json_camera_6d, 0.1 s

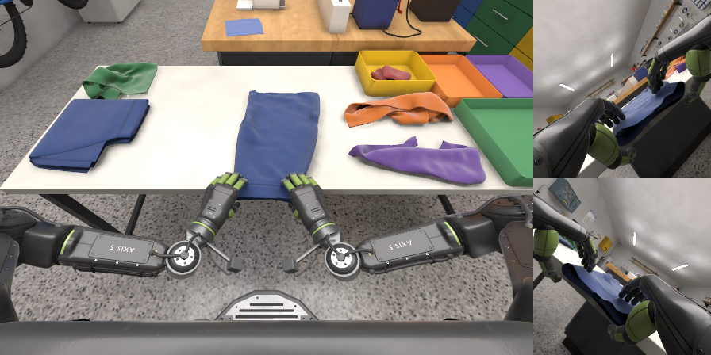R 60 46 611, -27 -15 95, -26 -94 -22, 51, tips 15 14 125, 21 80 126, 3 80 126, -13 80 122, -28 83 109. L -72 44 613, 28 -15 95, -26 94 23, 52, tips 15 -13 124, 21 -81 125, 4 -81 125, -12 -81 122, -27 -83 109. Base. Head 0 55. Camera 537, 0 -57 -82
{"right": {"position": [0.060, 0.046, 0.611], "rotation": [-0.929, 0.303, -0.210, -0.256, -0.940, -0.224], "gripper": 0.051, "thumb": [0.015, 0.014, 0.125], "index": [0.021, 0.080, 0.126], "middle": [0.003, 0.080, 0.126], "ring": [-0.013, 0.080, 0.122], "little": [-0.028, 0.083, 0.109]}, "left": {"position": [-0.072, 0.044, 0.613], "rotation": [0.923, 0.313, -0.223, -0.264, 0.938, 0.226], "gripper": 0.052, "thumb": [0.015, -0.013, 0.124], "index": [0.021, -0.081, 0.125], "middle": [0.004, -0.081, 0.125], "ring": [-0.012, -0.081, 0.122], "little": [-0.027, -0.083, 0.109]}, "base": [0.000, 0.000, 0.000], "head": [-0.001, 0.960]}

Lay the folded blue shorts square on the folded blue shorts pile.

{"right": {"position": [0.060, 0.041, 0.614], "rotation": [-0.930, 0.303, -0.209, -0.256, -0.940, -0.224], "gripper": 0.051, "thumb": [0.015, 0.014, 0.124], "index": [0.021, 0.079, 0.126], "middle": [0.004, 0.080, 0.126], "ring": [-0.013, 0.081, 0.122], "little": [-0.028, 0.083, 0.109]}, "left": {"position": [-0.072, 0.040, 0.617], "rotation": [0.923, 0.313, -0.223, -0.264, 0.938, 0.226], "gripper": 0.052, "thumb": [0.015, -0.013, 0.124], "index": [0.021, -0.080, 0.125], "middle": [0.004, -0.080, 0.125], "ring": [-0.012, -0.082, 0.122], "little": [-0.027, -0.082, 0.109]}, "base": [0.000, 0.000, 0.000], "head": [-0.001, 0.959]}
